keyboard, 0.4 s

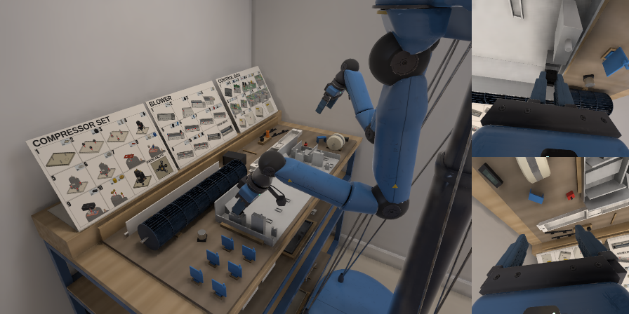R 423 453 1375, -31 91 29, -69 0 -72, 94. L 0 586 768, -41 87 27, -57 -2 -82, 19. Base. Camera 666, -1 46 89, 100 2 0

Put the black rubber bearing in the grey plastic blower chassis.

L> r1 x19
